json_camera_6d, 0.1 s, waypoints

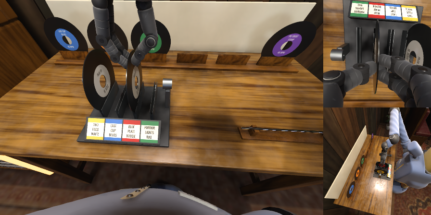R -75 -122 300, -6 64 77, -100 -9 -1, 0, tips 0 -11 176, 15 10 177, -15 10 177. Base. Head 8 50. Camera 1116, 0 -64 -77
{"arm": {"position": [-0.075, -0.122, 0.300], "rotation": [-0.063, 0.763, -0.643, -0.996, -0.089, -0.008], "gripper": 0.000, "thumb": [0.000, -0.011, 0.176], "index": [0.015, 0.010, 0.177], "middle": [-0.015, 0.010, 0.177]}, "base": [0.000, 0.000, 0.000], "head": [0.141, 0.871]}

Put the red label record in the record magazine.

{"arm": {"position": [-0.075, -0.122, 0.300], "rotation": [-0.063, 0.764, -0.642, -0.997, -0.082, 0.000], "gripper": 0.006, "thumb": [0.000, -0.015, 0.175], "index": [0.015, 0.014, 0.177], "middle": [-0.015, 0.015, 0.177]}, "base": [0.000, 0.000, 0.000], "head": [0.133, 0.859]}
